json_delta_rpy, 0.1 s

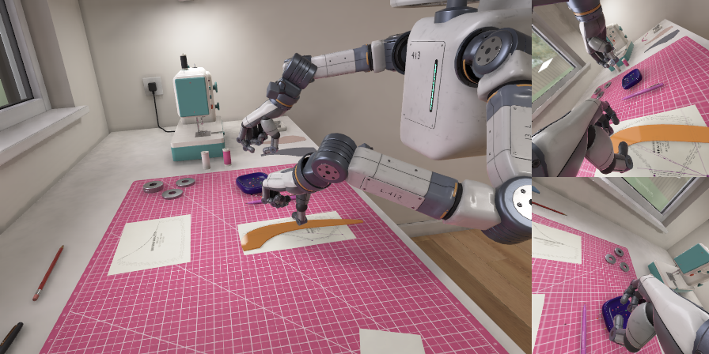R 463 -78 121, 0 0 -100, 83 -56 0, 12, tips 17 28 106, 18 66 107, 6 44 74, -10 40 66, -21 39 59. L 434 104 48, 11 -23 -97, -43 87 -25, 20, tips 17 -22 106, 17 -71 108, 7 -43 74, -10 -41 66, -21 -39 60. Camera 550 739 391, -11 -92 -37, -99 14 -6

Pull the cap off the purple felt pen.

{"right": {"position": {"x": -11.2, "y": 4.3, "z": -10.9}, "rotation": {"roll": 0.0, "pitch": -0.2, "yaw": -6.2}}, "left": {"position": {"x": 1.0, "y": 4.5, "z": 4.2}, "rotation": {"roll": -2.9, "pitch": -1.9, "yaw": 4.5}, "grip": 0.18}}
